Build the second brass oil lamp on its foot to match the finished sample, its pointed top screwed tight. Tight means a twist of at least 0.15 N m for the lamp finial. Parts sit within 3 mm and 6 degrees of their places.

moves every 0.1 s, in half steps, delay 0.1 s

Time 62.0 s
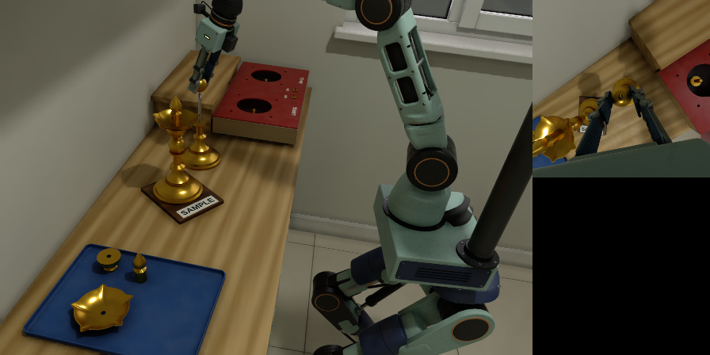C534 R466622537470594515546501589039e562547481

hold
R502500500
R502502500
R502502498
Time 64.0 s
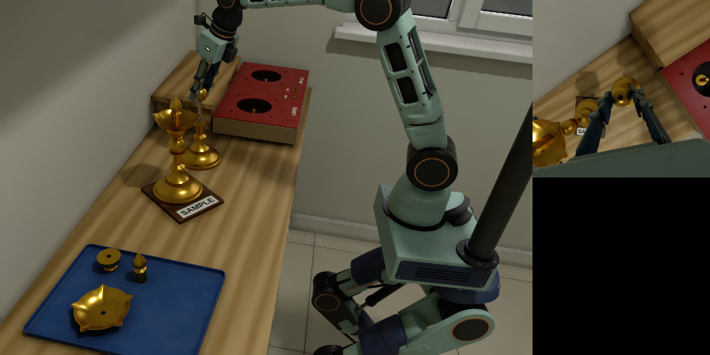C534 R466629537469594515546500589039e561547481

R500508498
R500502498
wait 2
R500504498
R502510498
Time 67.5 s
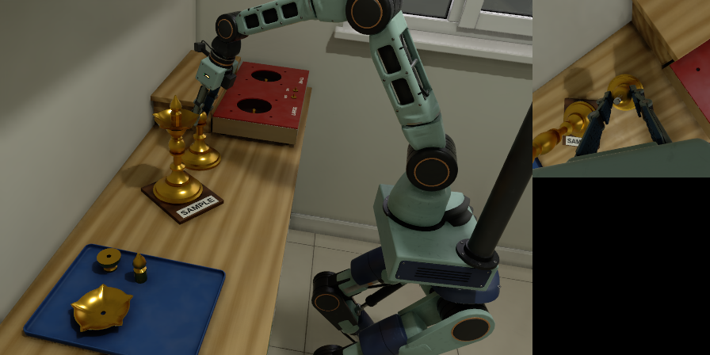C534 R466647537470594515546500589039e557550482

hold
hold
hold
hold
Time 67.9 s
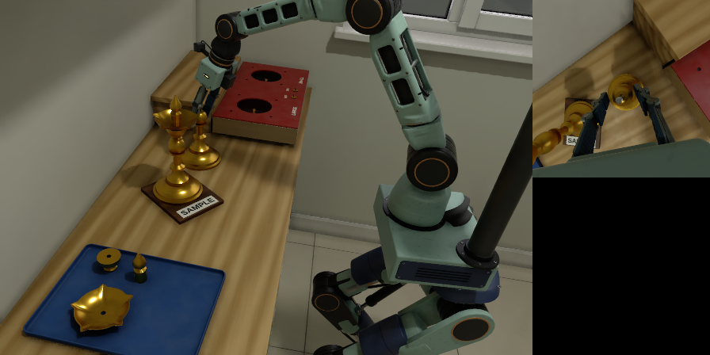C534 R466646536469594515546500589061e557550482

hold
R504498498
R511492493
R521482490
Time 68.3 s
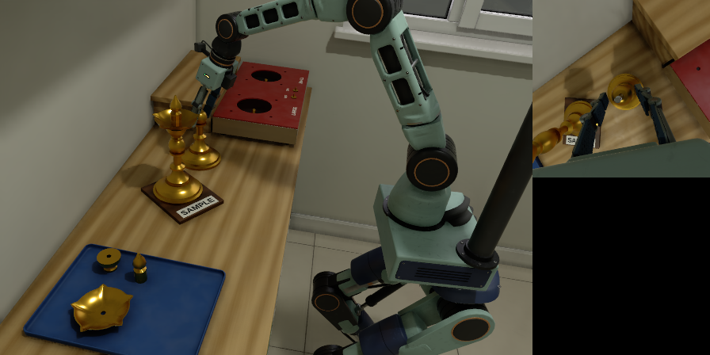C534 R466646536470594515546500589061e558550482

R529474486
R533470483
R533470483
R529474486
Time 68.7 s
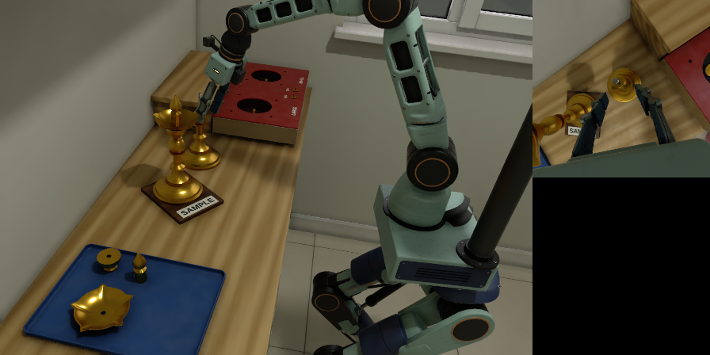C534 R473640533469594516546500589061e564546479

R523482488
R513488493
R506496498
hold
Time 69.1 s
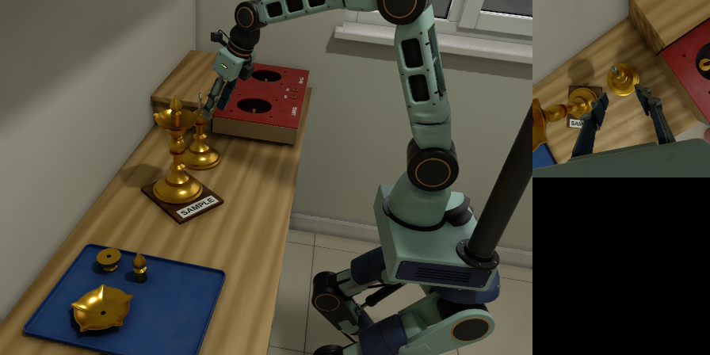C534 R477637531469594515546500589061e570543477

hold
hold
R508498495
R515498487
R524494478
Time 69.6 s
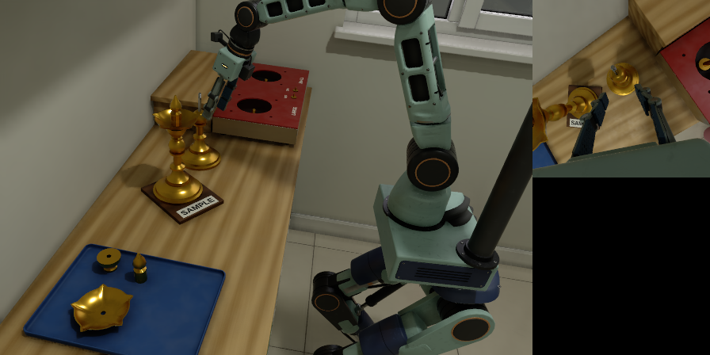C534 R478637530470594515546500589061e571542477

R532494469500500500504
R539492459
R542492446
R543490432500494498497
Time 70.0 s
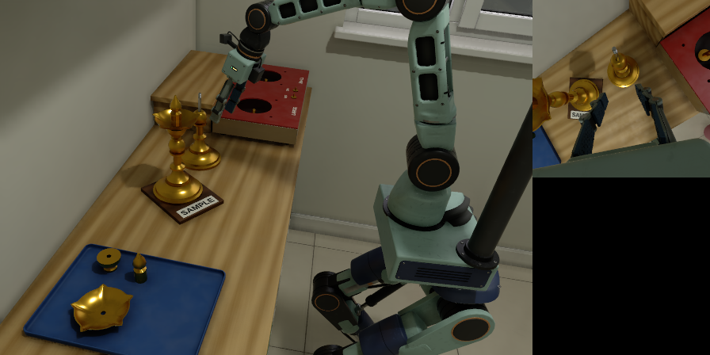C534 R483636525469594515546500589063e579539474

R540490423500490498500
R531494415500488498500
R521498412498486498500
R509500409498486498500
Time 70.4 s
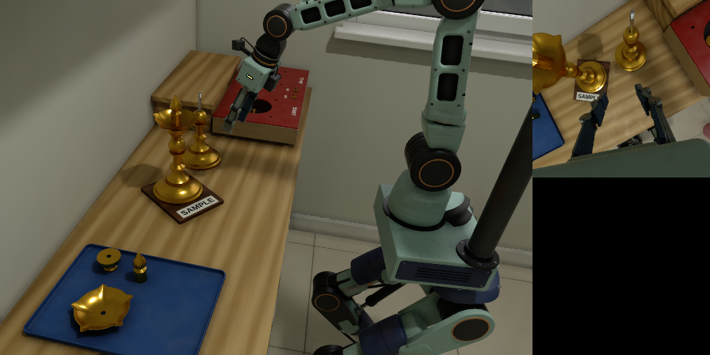C534 R493634507468594514540500592062e592536469

R503498407500486500500
R494498406500486500500
R487496409498486498505
R479498409498486498500
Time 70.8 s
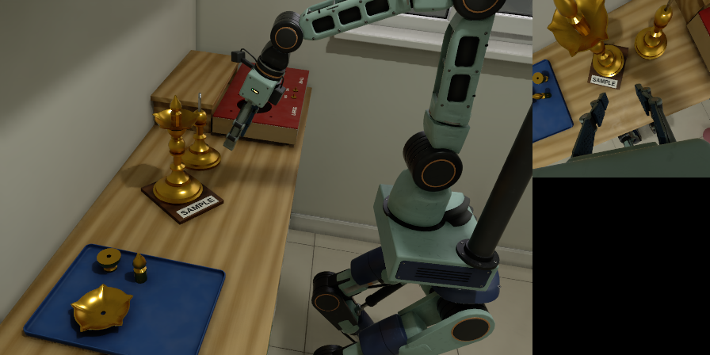C534 R494633489467594511531500595062e598536467

R477500412500486500503
R475502414500486500500
R473506414498486500500
R467508414498486500500
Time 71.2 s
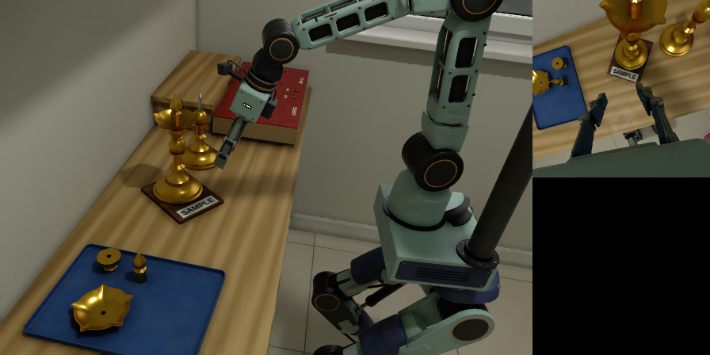C534 R488633467467594508520499598065e594536466

R465508415498486500500
R459508417498486502500
R453508418500486502500
R448512426500488500504
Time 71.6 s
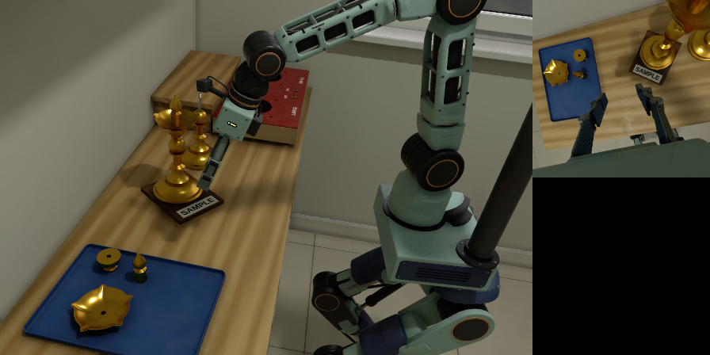C534 R481635450466594504511500599065e585538463

R442518430498486500500
R431522443498486502500
R424524456498486502500
R419528466498486502500
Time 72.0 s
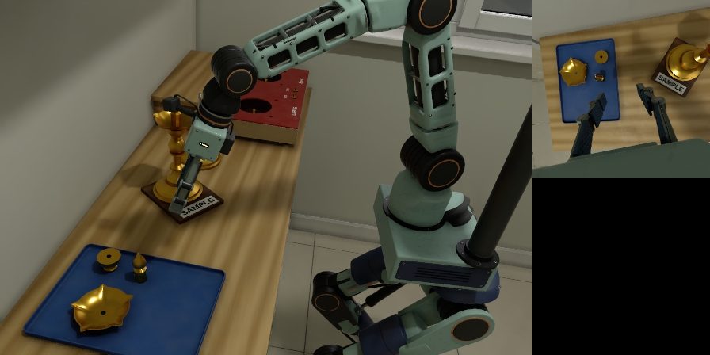C534 R467638433466594500500500600069e570542458

R420532474500486502500
R424542478500486502500
R428552482498488502500
R435564487498492502500
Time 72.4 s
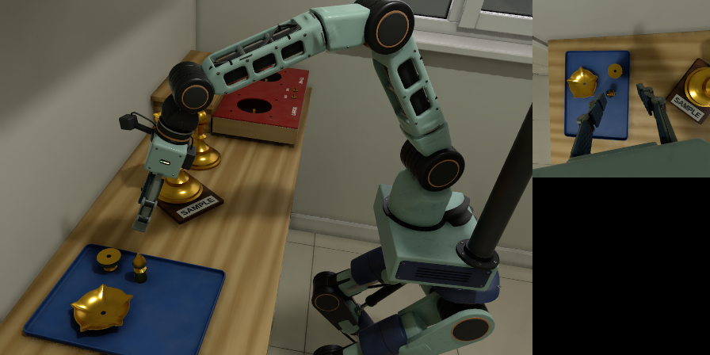C534 R452644427467594497490499600069e553552454

R447568490
R459568491
R467562495
R476554498
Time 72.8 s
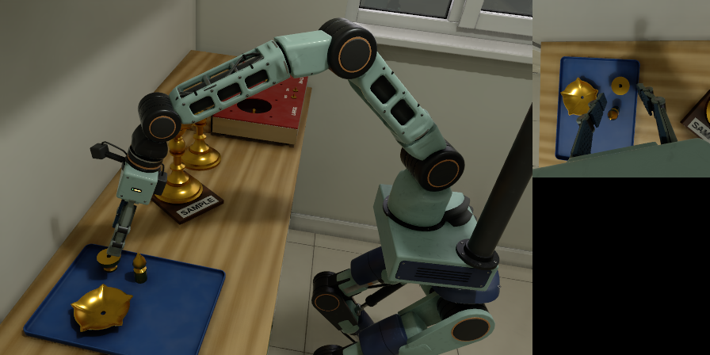C534 R438661423467594495486500599069e540564452

R484546499
R490534499500498502500
R492524499
R496512500
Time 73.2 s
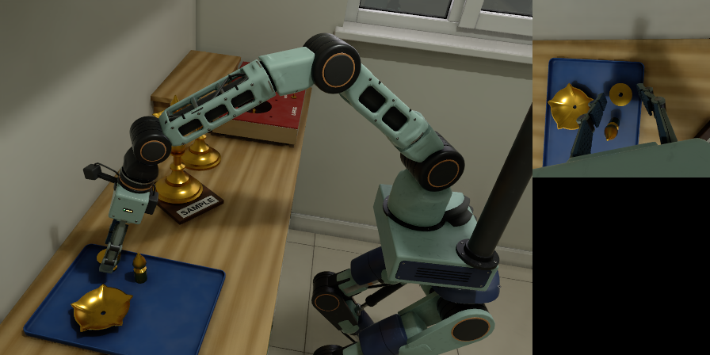C534 R433671423466594495485500599069e535570451

R498504500
hold
hold
R500500500500500500489
R502498498500500500460
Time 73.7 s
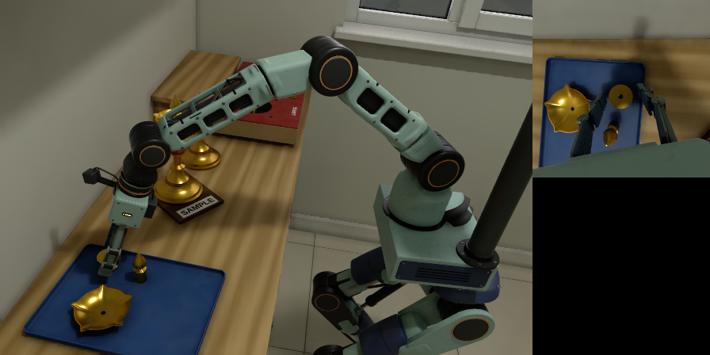C534 R433673423466594495485500599069e534571451

R502500498500500500460
R500500500500500500460
R500500500500500500460
R500500500500500500490
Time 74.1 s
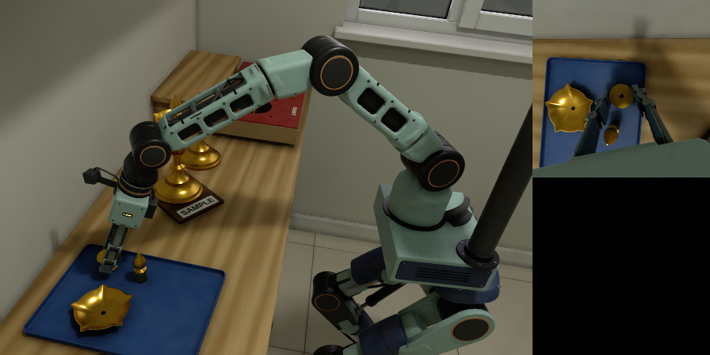C534 R433672423466594495485500599047e534571451

R500500500500500500490
R500500500500500500490
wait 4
R500490500
R502480500
R502464500
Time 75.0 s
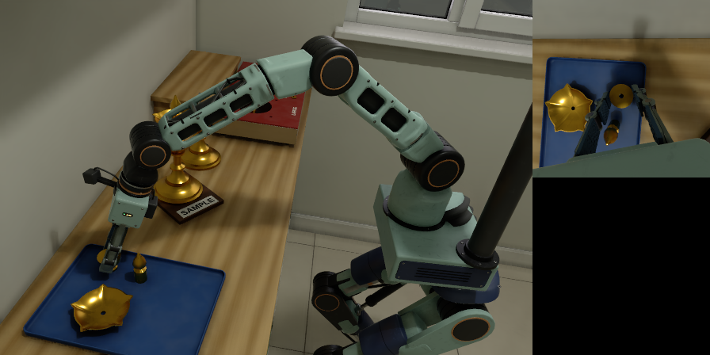C534 R433672423466594495485500599046e534570451

R502454498
R502442500
R504434500
R510424505500504500500
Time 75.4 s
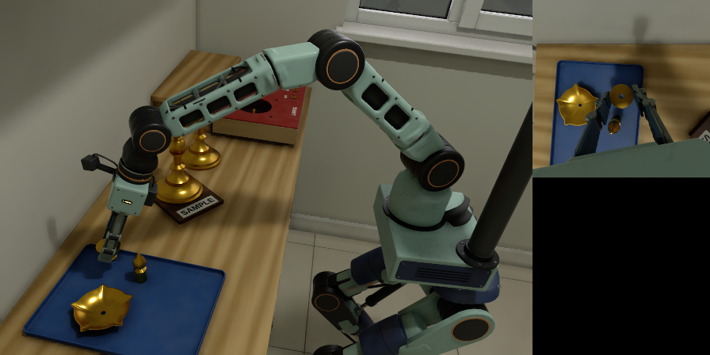C534 R434663422466594495485500599046e537567451

R519418512500506500500
R534424523500508500500
R547438536500510500500
R554450546500512500500
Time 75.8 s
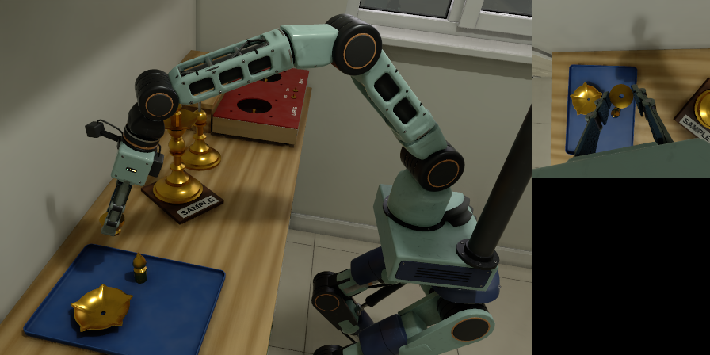C534 R438646425465594496489500599046e544559453

R558458549500512498500
R560462551500510498500
R560464551500510498500
R562464551500512498500
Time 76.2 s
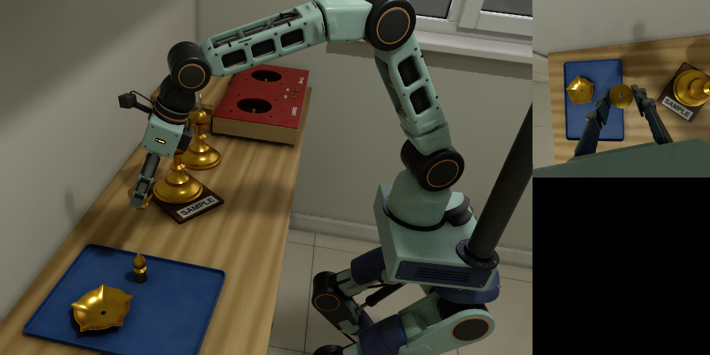C534 R451637435465594499497500600046e558548458

R562464551502512498500
R563464553502510500500
R561464555500510500500
R563464555500512498500
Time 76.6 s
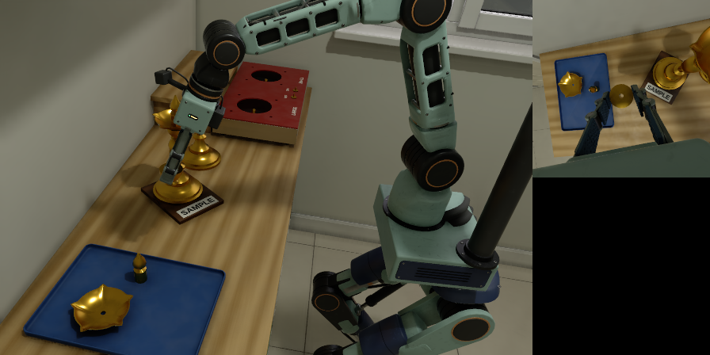C534 R464629447465594502505500600046e573541462

R563464553502512498500
R563464553502510498500
R561466557500510498500
R559466557500512500500
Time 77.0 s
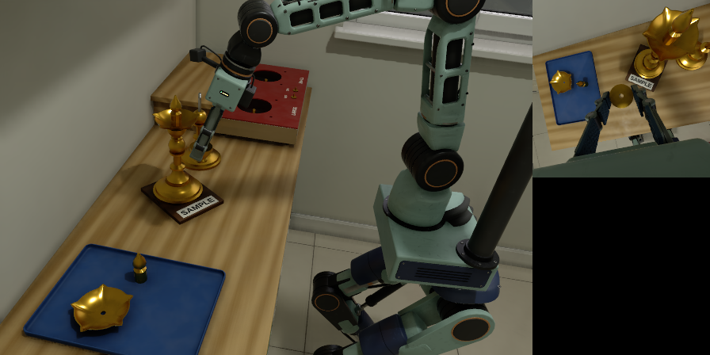C534 R478621459466594505514500599046e588537465

R555466562500512500500
R548470566500510498500
R538474571500510498500
R528476578502512500500
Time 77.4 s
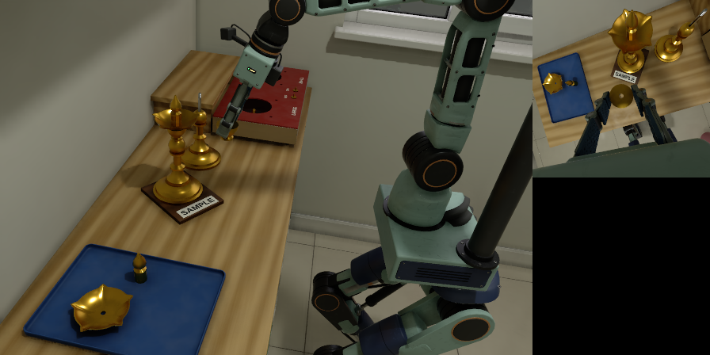C534 R490615472466594507522501598046e601535467

R523476582502512500500
R511478587502512500500
R497482587500510500500
R481492584500510500500
